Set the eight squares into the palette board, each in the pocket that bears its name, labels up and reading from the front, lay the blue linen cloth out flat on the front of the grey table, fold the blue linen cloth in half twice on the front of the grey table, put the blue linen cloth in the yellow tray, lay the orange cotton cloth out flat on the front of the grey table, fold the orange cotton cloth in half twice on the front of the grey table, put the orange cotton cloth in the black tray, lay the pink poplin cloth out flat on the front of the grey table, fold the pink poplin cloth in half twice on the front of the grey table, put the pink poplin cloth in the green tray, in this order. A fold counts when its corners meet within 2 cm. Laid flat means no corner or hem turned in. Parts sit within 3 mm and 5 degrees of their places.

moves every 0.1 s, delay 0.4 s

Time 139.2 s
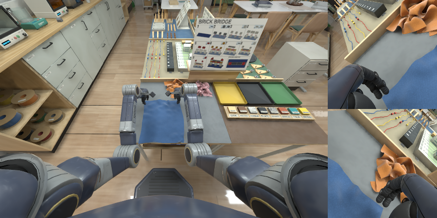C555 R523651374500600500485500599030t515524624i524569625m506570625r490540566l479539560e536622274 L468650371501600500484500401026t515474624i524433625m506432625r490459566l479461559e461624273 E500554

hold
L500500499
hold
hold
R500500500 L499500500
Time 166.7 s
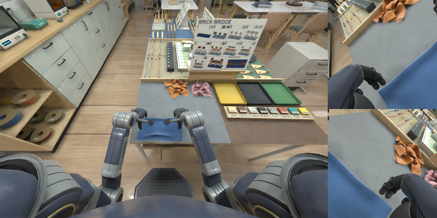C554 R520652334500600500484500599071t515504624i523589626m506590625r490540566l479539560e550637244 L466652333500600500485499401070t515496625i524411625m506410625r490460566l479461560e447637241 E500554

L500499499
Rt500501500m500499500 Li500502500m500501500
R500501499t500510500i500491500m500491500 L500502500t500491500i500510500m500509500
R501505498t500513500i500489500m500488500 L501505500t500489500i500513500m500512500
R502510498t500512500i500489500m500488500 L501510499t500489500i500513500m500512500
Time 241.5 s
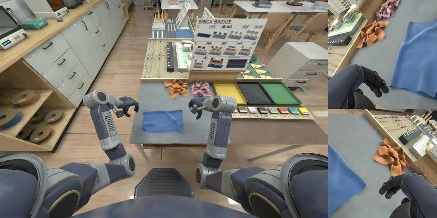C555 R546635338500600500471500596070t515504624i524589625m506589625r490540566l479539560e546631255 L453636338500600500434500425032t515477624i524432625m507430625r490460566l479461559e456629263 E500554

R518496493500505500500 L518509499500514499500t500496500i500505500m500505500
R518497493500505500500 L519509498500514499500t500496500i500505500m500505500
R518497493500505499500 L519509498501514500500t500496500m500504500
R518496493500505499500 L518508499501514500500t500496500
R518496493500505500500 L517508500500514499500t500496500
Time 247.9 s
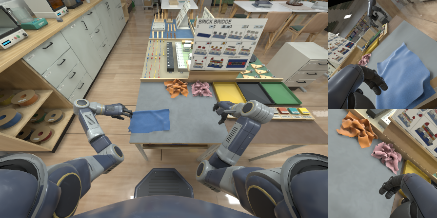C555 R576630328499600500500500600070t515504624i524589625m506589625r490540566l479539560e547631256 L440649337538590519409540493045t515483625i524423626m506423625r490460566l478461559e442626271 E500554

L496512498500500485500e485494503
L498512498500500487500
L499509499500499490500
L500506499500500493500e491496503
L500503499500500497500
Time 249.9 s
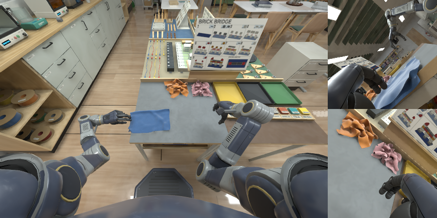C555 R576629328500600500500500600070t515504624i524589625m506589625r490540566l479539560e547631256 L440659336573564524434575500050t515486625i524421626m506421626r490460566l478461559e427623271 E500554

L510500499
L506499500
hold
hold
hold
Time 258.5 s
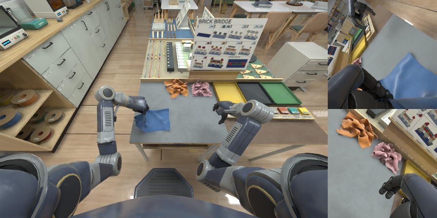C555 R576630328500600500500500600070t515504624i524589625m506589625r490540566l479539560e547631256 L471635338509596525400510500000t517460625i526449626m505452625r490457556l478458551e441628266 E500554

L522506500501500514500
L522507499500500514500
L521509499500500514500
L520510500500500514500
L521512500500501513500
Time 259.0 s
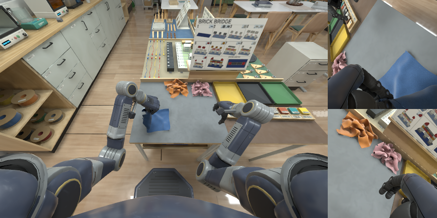C555 R576630328500600500500500600070t515504624i524589625m506589625r490540566l479539560e547631256 L483635339483595525402482500000t517460625i526449626m505452625r490457556l478458551e444626272 E500554

L522514501500501512500
L520515501501500512500
L516515500501500511500
L511512500500500508500
L506507500500500505500
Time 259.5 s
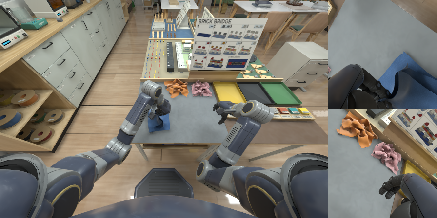C555 R576630328500600500500500600070t515504624i524589625m506589625r490540566l479539560e547631256 L494641339459588524410457501000t517459625i526449626m505452625r490457556l478458551e450622279 E500554

L502503500
hold
L500499499
hold
hold
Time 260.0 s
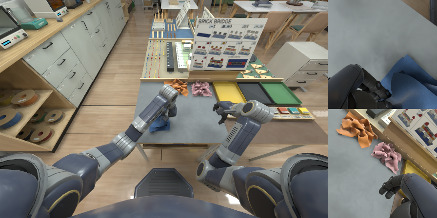C555 R576630328499600500500500600070t515504624i524589625m506589625r490540566l479539560e547631256 L500647340445580525418443500000t517459625i526449626m505452625r490457556l478458551e455619283 E500554

hold
L499500500496504502500
L500500500492509503500
L500500500490511504500
L500500500490512505500
L500499501489513505500
L500499501489513504500
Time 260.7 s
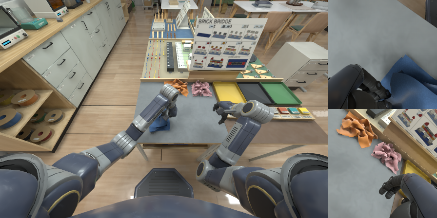C555 R576629328499600500500500600070t515504624i524589625m506589625r490540566l479539560e547631256 L500648340445580524419442506000t517459625i526449626m505452625r490457556l478458551e456618284 E500554

L500499500489513504500
L499500499489513505500
L499499500489513505500
L499499500489513505500
L500499500489513505500
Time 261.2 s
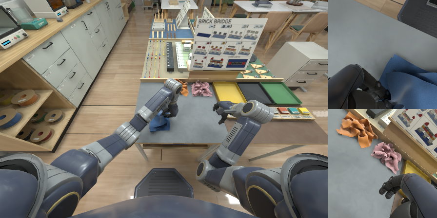C555 R576630328499600500500500600070t515504624i524589625m506589625r490540566l479539560e547631256 L500648341443580521429440537000t517459625i526449626m505452625r490457556l478458551e460611291 E500554

L500499500489513505500
L500499500490512504500
L499499500490512504500
L499499499491511504500t502469485
L500498499493508503500
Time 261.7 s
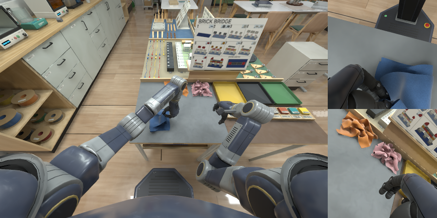C555 R576630328499600500500500600070t515504624i524589625m506589625r490540566l479539560e547631256 L500648341440578519448444565000t517459625i526449626m505452625r490457556l478458551e466603297 E500554

hold
L499499499499502500500
hold
hold
R499499499
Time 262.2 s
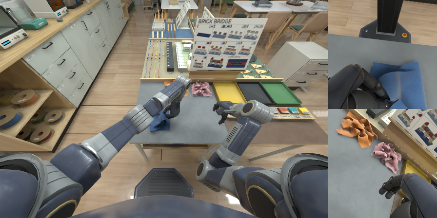C555 R576630328499600500500500600070t515504624i524589625m506589625r490540566l479539560e547631256 L500647341438577518465453581000t517459625i526449626m505452625r490457556l478458551e475593300 E500554

hold
hold
L498500499
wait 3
L499498498504495499500
L499496496508491497500
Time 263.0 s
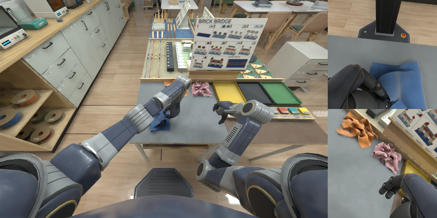C555 R575630328499600500500500600070t515504624i524589625m506589625r490540566l479539560e547631256 L500647341438577518466454582000t517459625i526449626m505452625r490457556l478458551e475593301 E500554

L498496495510489496500
L497496496511488495500
L498496496511487495500
L499496496511487495500
L500497495511487495500
L500498495511487495500
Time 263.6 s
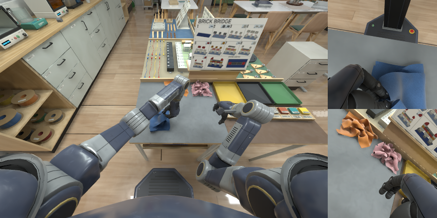C555 R575630328499600500500500600070t515504624i524589625m506589625r490540566l479539560e547631256 L500646341439577519456448573000t517459625i526449626m505452625r490457556l478458551e469599299 E500554

L500499495511487495500
L499500495511487495500
L500501495511487495500
L500501494511487495500
L501501494511488495500
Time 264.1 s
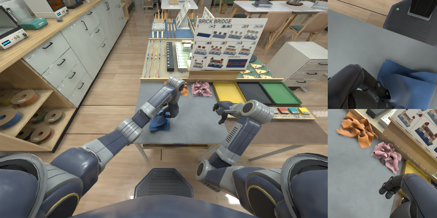C555 R575630328499600500500500600070t515504624i524589625m506589625r490540566l479539560e547631256 L500645339442579521435440547000t517459625i526449626m505452625r490457556l478458551e462609293 E500554

L501501494510488496500
L501501495509489497500
L501501497507492497500
L500500498504496498500
hold
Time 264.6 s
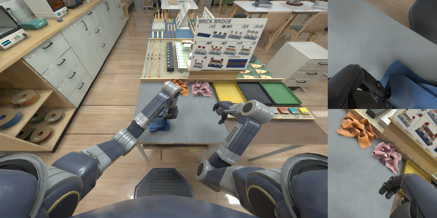C555 R576629328499600500500500600070t515504624i524589625m506589625r490540566l479539560e547631256 L500645336445580523421441517000t517459625i526449626m505452625r490457556l478458551e457617285 E500554

hold
hold
hold
L500497496497504501500
L500494494493508503500
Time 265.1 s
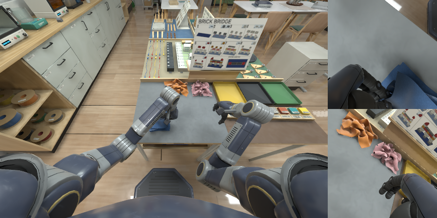C555 R576630328499600500500500600070t515504624i524589625m506589625r490540566l479539560e547631256 L501646335445580525418443500000t517459625i526449626m505452625r490457556l478458551e455620281 E500554

L500493494491510504500
L500494493490511504500
L500495492490512504500
L500497491490512505500
L501499490490512505500
L502501491490512504500
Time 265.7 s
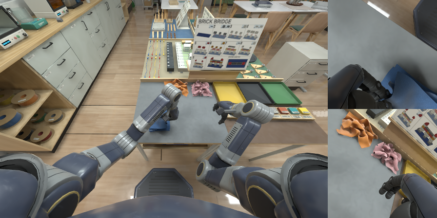C555 R576630328499600500500500600070t515504624i524589625m506589625r490540566l479539560e547631256 L501644333444580523421440516000t517459625i526449626m505452625r490457556l478458551e457618284 E500554

L501502492491510504500e503492508
L500501493493507503500
Le499495505
L500499498499501500500
hold
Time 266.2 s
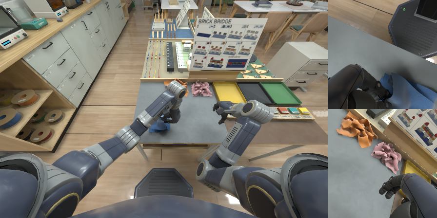C555 R576629328499600500500500600070t515504624i524589625m506589625r490540566l479539560e547631256 L502644329443579521434440545000t517459625i526449626m505452625r490457556l478458551e460614288 E500554

L500500499
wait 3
L501501503502499500500
L504503506503498501500
L506504508504498501500
L506504508504498500500
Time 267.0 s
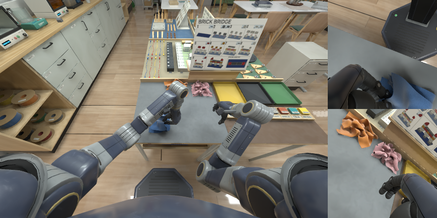C555 R575630328499600500500500600070t515504624i524589625m506589625r490540566l479539560e547631256 L502644327442579520437441551000t517459625i526449626m505452625r490457556l478458551e460612290 E500554

L505505508504497500500
L503506507505496500500
L502507507506495500500
L501508508506494500500
L500509508507494500500
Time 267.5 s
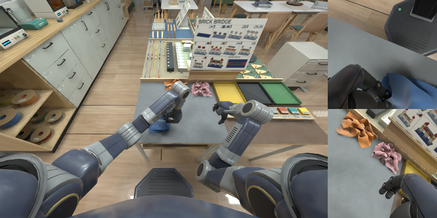C555 R576630328499600500500500600070t515504624i524589625m506589625r490540566l479539560e547631256 L504646331440577522436438546000t517459625i526449626m505452625r490457556l478458551e462611291 E500554

L500509506507494499500
L500507505505495499500
L500505504504497500500
L500503502503498500500
L499501499
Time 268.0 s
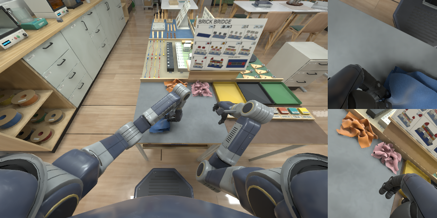C555 R576630328499600500500500600070t515504624i524589625m506589625r490540566l479539560e547631256 L506650336438574524433433532000t517459625i526449626m505452625r490457556l478458551e462611291 E500554

hold
hold
L499499499496504500500
L498498499493507500500
L498497499491508500500
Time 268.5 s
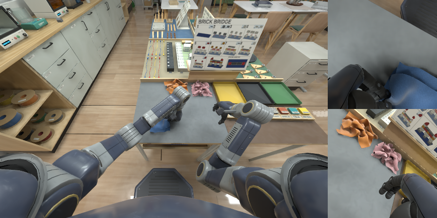C555 R575630328499600500500500600070t515504624i524589625m506589625r490540566l479539560e547631256 L506653338436573525431432524000t517459625i526449626m505452625r490457556l478458551e462612290 E500554

L498497499489509500500
L498497498489509500500
L498498498489509500500
L498498499489509500500
L498497499490509500500
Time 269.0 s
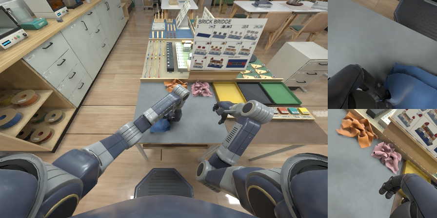C555 R575630328499600500500500600070t515504624i524589625m506589625r490540566l479539560e547631256 L505652338438575523433434536000t517459625i526449626m505452625r490457556l478458551e463610292 E500554

L499498498491508500500
L499498498493506500500
hold
hold
hold
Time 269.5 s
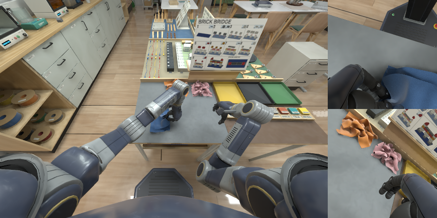C555 R575630328499600500500500600070t515504624i524589625m506589625r490540566l479539560e547631256 L505652337442579518442444559000t517459625i526449626m505452625r490457556l478458551e466605296 E500554

hold
hold
hold
hold
L498500499501498498500t502470486i493516493m500511493
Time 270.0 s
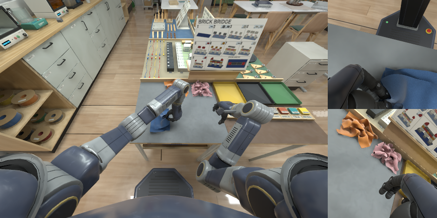C555 R575630328499600500500500600070t515504624i524589625m506589625r490540566l479539560e547631256 L505651337443580516445448566000t517459625i526449626m505452625r490457556l478458551e468603297 E500554

L497500500503496497500t500482492i496506498m501503497r500501502l500500501
L496499500504495497500t499501498i499495499m501491500r500502506l501502505
L496499500503494497500t499511500i501489500m501484501r500502508l501502507
L497500499503494497500t497514500i499489499m500484501
L497500500504495497500i500491499r500501504l500501504
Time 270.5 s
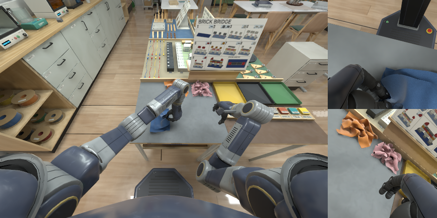C555 R576630328499600500500500600070t515504624i524589625m506589625r490540566l479539560e547631256 L505651337443581515444448565000t516459625i525448626m505452625r490457556l478458551e467603297 E500554

L497500500504495497500t499504500i500497499m500498500r500500502l500500502
L497500500503495497500r500500501l500500501
L498500499502496498500t500499500i500501500
hold
hold
